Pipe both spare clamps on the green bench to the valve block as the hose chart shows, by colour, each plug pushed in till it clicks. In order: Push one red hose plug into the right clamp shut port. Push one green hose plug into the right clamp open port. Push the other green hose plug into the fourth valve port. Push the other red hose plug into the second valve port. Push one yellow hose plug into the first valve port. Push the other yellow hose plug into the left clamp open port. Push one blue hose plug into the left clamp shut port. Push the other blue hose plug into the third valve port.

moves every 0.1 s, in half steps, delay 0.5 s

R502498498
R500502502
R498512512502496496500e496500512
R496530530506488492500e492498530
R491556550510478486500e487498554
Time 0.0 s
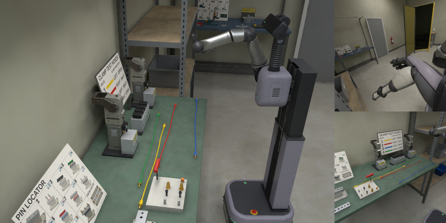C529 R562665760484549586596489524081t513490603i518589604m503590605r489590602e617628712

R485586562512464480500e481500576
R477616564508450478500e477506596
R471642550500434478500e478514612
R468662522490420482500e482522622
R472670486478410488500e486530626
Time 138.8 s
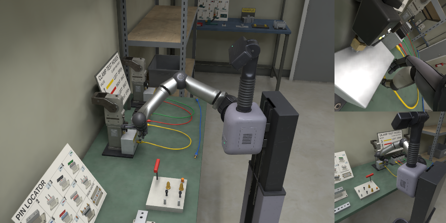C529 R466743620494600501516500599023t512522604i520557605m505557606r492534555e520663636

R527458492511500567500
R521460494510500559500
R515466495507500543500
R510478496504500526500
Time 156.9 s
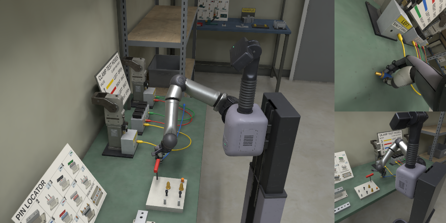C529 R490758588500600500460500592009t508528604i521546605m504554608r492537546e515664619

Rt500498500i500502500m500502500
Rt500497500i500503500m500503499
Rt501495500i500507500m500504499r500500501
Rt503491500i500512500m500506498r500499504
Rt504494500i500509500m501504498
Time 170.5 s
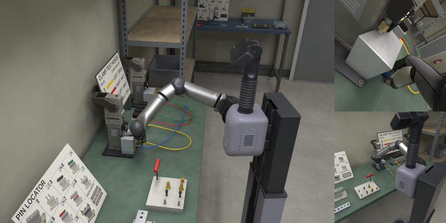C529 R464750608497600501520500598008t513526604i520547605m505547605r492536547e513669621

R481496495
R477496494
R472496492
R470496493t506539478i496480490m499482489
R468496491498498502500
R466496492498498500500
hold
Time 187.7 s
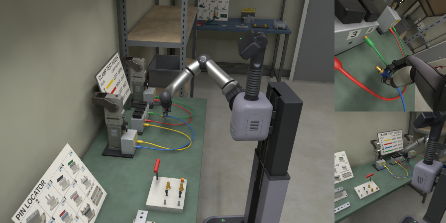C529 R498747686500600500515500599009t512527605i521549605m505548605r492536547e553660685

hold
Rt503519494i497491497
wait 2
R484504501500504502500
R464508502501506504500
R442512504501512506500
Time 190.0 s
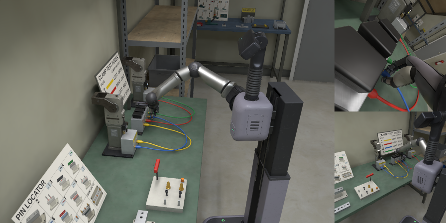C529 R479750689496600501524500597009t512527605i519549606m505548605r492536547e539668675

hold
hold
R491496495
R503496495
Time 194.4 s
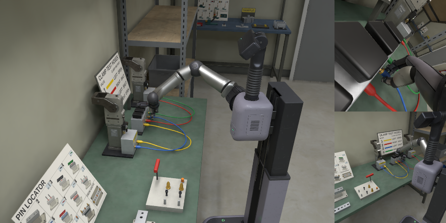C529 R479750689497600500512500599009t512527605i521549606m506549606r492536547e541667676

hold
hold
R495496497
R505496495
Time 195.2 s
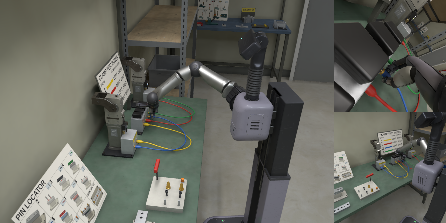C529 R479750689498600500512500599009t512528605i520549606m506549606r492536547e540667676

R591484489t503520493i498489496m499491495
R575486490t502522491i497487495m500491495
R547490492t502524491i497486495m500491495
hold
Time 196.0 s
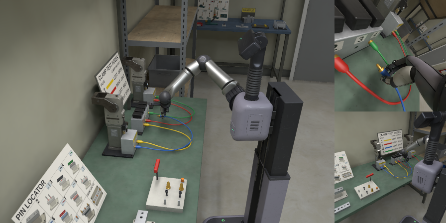C529 R497748687496600500511500599008t515528605i521550606m505547605r492536547e554660685

R500498498
R486502498t500519493i497489496m499492496
R469508499500500502500t500518493
R447510501
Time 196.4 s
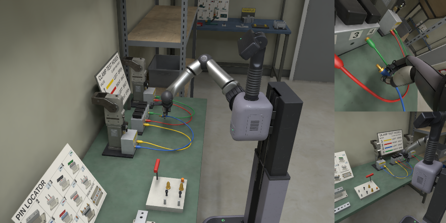C529 R498748687497600500512500599008t515528605i521550606m505547605r492536547e554660685

R432512503501498504500i498489496
R430508504t500519493
R436506505t501521492i498488496m499491496
R448502505t501523491i498487495m499490495
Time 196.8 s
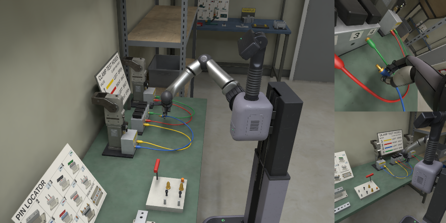C529 R496748687497600500512500599009t514527605i520550606m506548605r492536547e553660685

R460500505500500502500t501524490m499489495
R474498502t501523491m499490495
Rt501518494i497490497m499492497
Rm499492496
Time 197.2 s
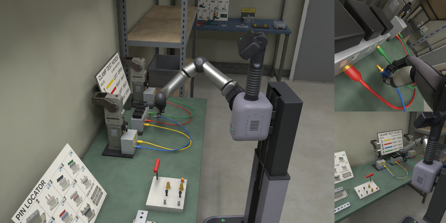C529 R485750688495600500511500599009t514527605i520550606m505548605r492536547e546663680

hold
hold
R498496500
hold
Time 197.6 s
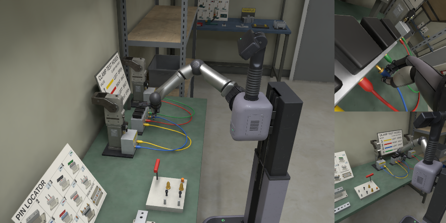C529 R480750688495600500511500599009t513527605i521549606m505548606r492536547e543665678

R496496501
R496498499
R494498499
R494498499
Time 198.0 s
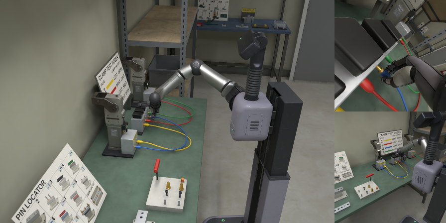C529 R480750688495600500511500599009t513527605i520549606m505548605r492536547e543665678

R492498499
R490496500
R488496498t503521493i498489496m500491496
R486496498t504523491i497488495m500489495
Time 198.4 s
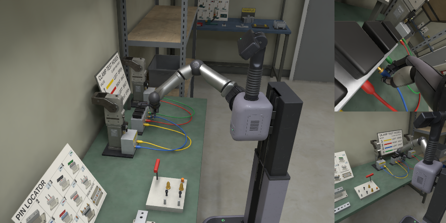C529 R479750689495600500511500599009t513527605i520549606m505548605r492536547e542666677

Rt505525490i497487494m500488494
R487496496
Rt506524490i498487495
Rt507524490
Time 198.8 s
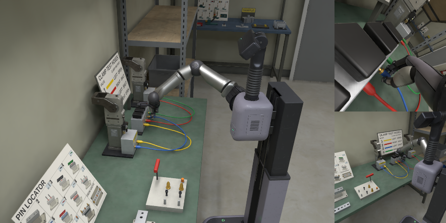C529 R479750689495600500511500599009t512527605i520549606m504549606r492536547e542666677

hold
hold
R495496495
R505496495
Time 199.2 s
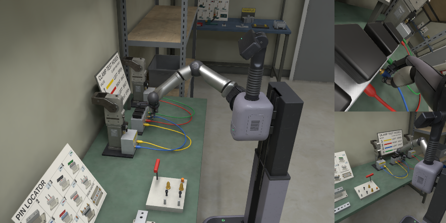C529 R479750689495600500512500599009t511528605i519549606m505549606r492536547e541667676

R527496491
R553494489
R581492489t504521492i498487495m500489494
R597488488t503519493i498488495m500491495
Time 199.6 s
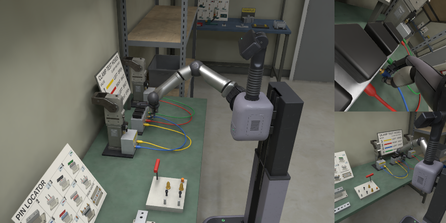C529 R479750689495600500512500599009t511528605i520549606m505549606r492536547e541666676

R591486489t502521492i498487495
R573486490t502523491i497486495m498490495
R547490492t501524491
Rt501524490i497485494
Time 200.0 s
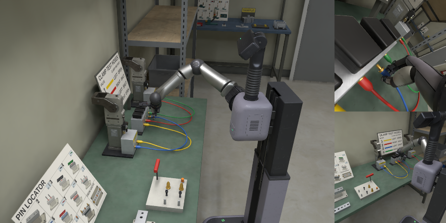C529 R486749688494600501511500599009t515528605i520550606m506547605r492536547e546663680

Rm500490495
hold
hold
R484504501502502498500
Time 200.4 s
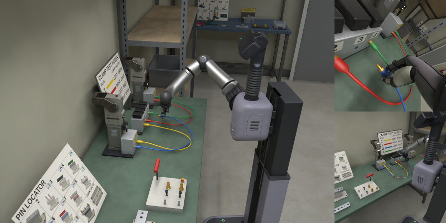C529 R497748687494600500511500599008t515528605i520550606m504547605r492536547e554660685

R464508504502504498500
R440514506501506496500
R428514506499508494500
R428510506
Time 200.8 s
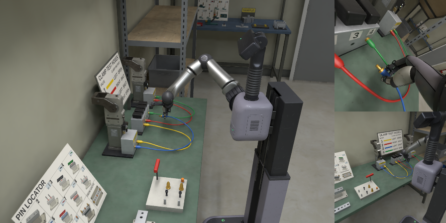C529 R498748686494600500511500599008t514527605i521549606m505547605r492536547e555660686

R438506504
R452502504
R462500502
R476498502
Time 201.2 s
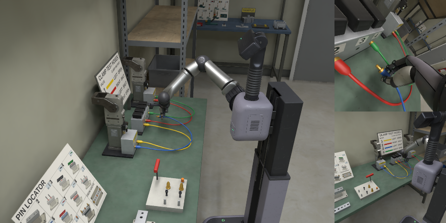C529 R491750688497600501514499599008t514527605i521549606m505547605r492536547e548662681

hold
hold
hold
hold
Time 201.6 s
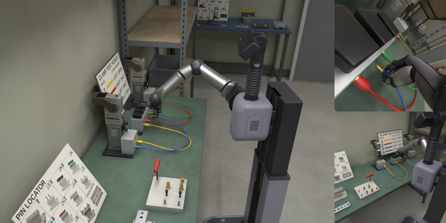C529 R482751688498600500516500599008t514527605i521549606m505547605r492536547e542666677

hold
R498496500
hold
R496498499
R494498499
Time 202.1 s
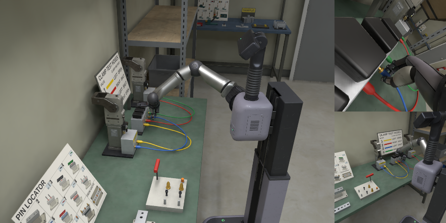C529 R480751689498600500515500599008t514527605i521549606m505547605r492536547e541666676

R494498499
R492498499
R492498499
R490498500
R490498500
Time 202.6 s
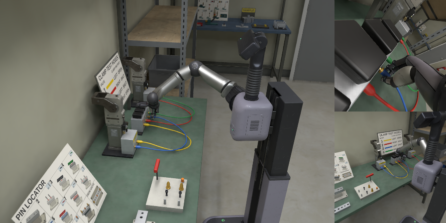C529 R479750689498600501515500599008t514527605i521549606m505547605r492536547e541667676

R489498498
hold
hold
hold
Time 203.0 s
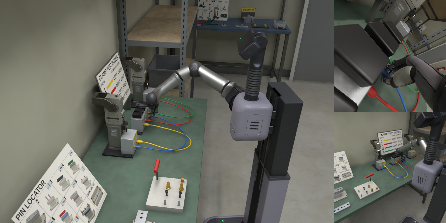C529 R478750689498600500516500599008t514527605i521549606m505548605r492536547e540667675

Ri496485493m500489494
hold
Rt504529488i495483493m500487493
R495496497t506539478i494477489m499482489
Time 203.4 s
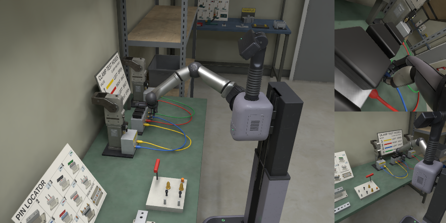C529 R477750689498600500516500599008t513527605i521549606m504548605r492536547e539668675

R493496495t506540476
R493496495i498479490m497483490
R491496495t506540476i497478489m499482489
R491496495
hold
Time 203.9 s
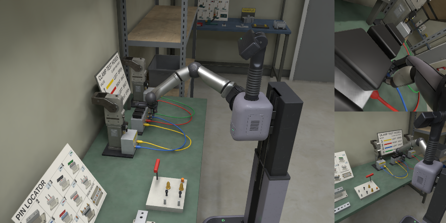C529 R477751689498600500516500599008t514527605i519549606m507547605r492536547e539668675

hold
hold
hold
R491494497
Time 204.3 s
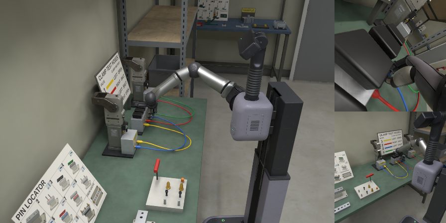C529 R477750689498600500516500599007t513529605i519549606m504547605r492536547e539668674

R488494498
R483494497
R479494495
R477494494
R473494494
R468494493t506539477i496478489
R466494493
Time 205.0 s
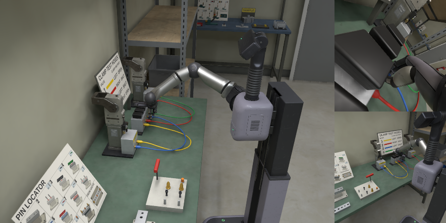C529 R477750689499600501516500599007t513529605i519549606m504547605r492536547e538668674

R466494491500498502500
R470492491
hold
hold
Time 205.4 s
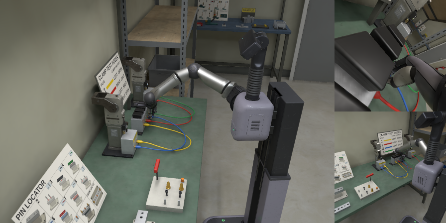C529 R476750689499600500516500599007t512529604i519549606m504548605r492536547e537669673

hold
R487490496
R498492500
R504492501
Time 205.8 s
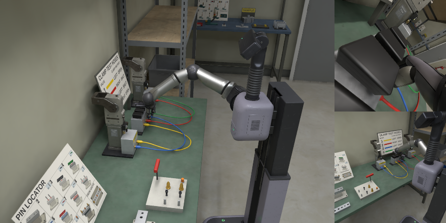C529 R475751689500600501517499599007t511529604i521549606m504548606r492536547e536670672

R509492503501498504500
R508492501501498504500
hold
hold
hold
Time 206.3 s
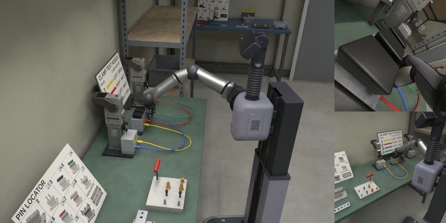C529 R475751689499600500516500599007t512529604i521549606m504548605r492536547e537669673

hold
Rt503531485i495484493m500486493
Rt501511496i498494498m500495498
Rt500499500i500501500m500501500
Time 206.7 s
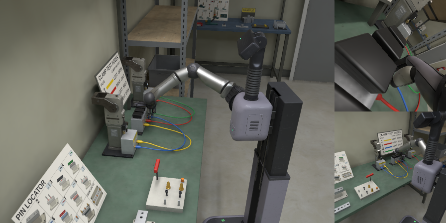C529 R476751689498600500516500599006t513529605i522549606m504547605r492536547e538668674

Rt500498500i501502500m501502500
Rt500498500i501503500m500503500
Rt500497499i500504499m500504499
Rt499491499i499511499m500512500r500499504
Rt499482499i499516499m501517500r500498505
Rt499486500i499513500r500498506
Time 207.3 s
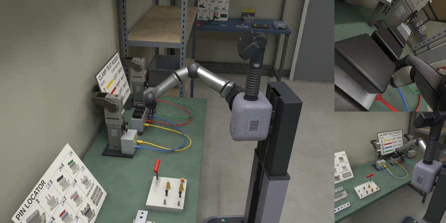C529 R476750689498600501516500599010t513526605i522550606m504548606r492536547e539668674

Rt500493500r500499504
Ri499502500r500500503
Rm501502500r500500502
R502496500m501502500
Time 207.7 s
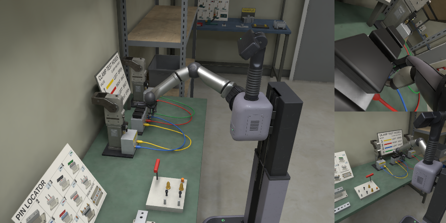C529 R476750689498600501516500599030t513518604i521560605m504559605r492535550e539668674

R504480499
R508462499500500502500
R519442495502506514500
R531430493505512530500
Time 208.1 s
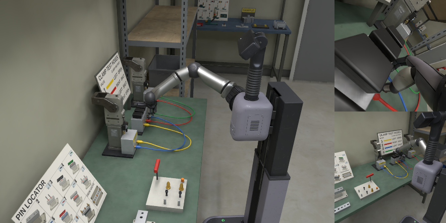C529 R476750689498600501516500599044t513510604i520567605m505567605r492534555e539668674

R543430491510518547500
R549438488514524561500m500499500
R552448485519526566500
R552456485522528569500
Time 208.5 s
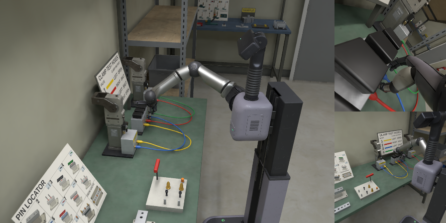C529 R477746689496600501516500599045t513511604i520567605m506568605r492534555e541665676

R556458485524528569500
R556458485525528567500
R556458485524524559500
R552460485520520547500
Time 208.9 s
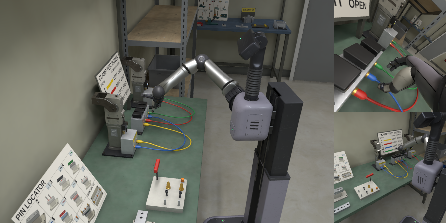C529 R483735689468594510527499596045t513511604i520567605m506568605r492534555e552657681

R537472488513514530500
R521484492507508517500
hold
hold
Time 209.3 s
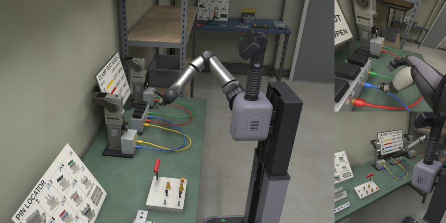C529 R491728687440575528541499591044t513511604i520567605m506567605r492534555e558653683

hold
hold
hold
hold
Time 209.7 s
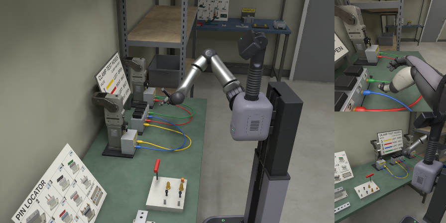C529 R495725686432564536547500588044t513511604i520567605m506567605r492534555e559651683

B496501500
B486503500
B471506500
B457509500
B447511500
B443511500
B445511500
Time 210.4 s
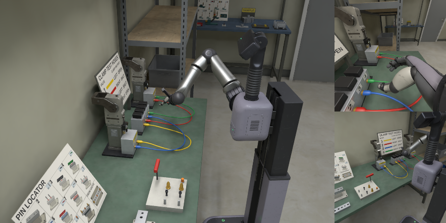C529 R495725686432564536547500588044t513511604i520567605m506567605r492534555e561651683

B452510500
B463507500
B478504500
hold
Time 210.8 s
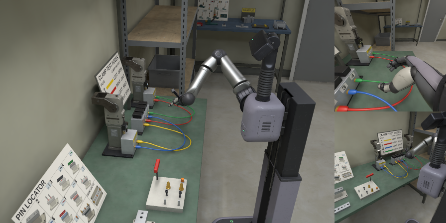C529 R515724683432564536547500588044t513511604i520567605m506567605r492534555e583651679

hold
hold
hold
hold
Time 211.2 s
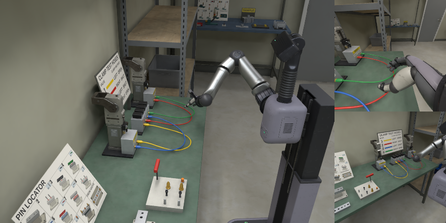C529 R535724680432564536547500588044t513511604i520567605m506567605r492534555e599651677

hold
hold
hold
hold
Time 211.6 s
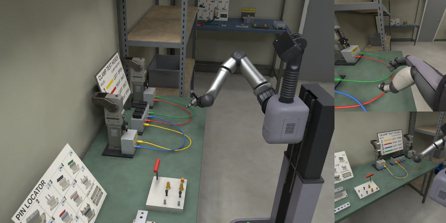C529 R534725680432564536547500588044t513511604i520567605m506567605r492534555e599651677

hold
hold
hold
hold
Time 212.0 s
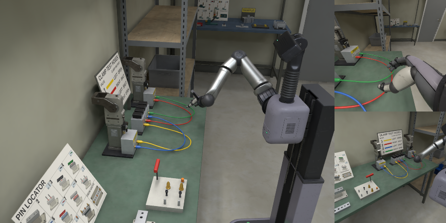C529 R535725680432564536547500588044t513511604i520567605m506567605r492534555e599651677

hold
hold
hold
hold
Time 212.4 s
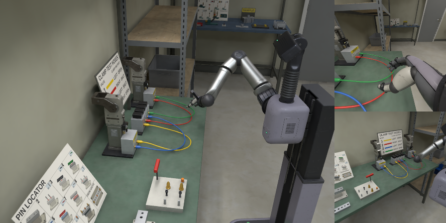C529 R535725680432564536547500588044t513511604i520567605m506567605r492534555e599651677

hold
hold
hold
hold
